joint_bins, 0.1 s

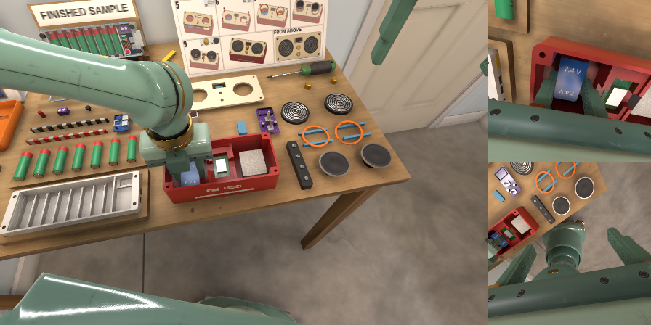R joints 136 38 -95 106 -103 121 -153, 453 -158 288, 0 0 -100, 0 -100 0, 110. L joints 104 45 -106 129 109 -93 133, 393 163 29, 0 0 -100, 34 -94 0, 37. Torso joints 228. Base. Camera 183 12 446, 52 9 -85, 17 -99 0

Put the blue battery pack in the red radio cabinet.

128 128 128 128 128 128 128 255 128 128 128 128 128 128 128 121 128 128 128 128
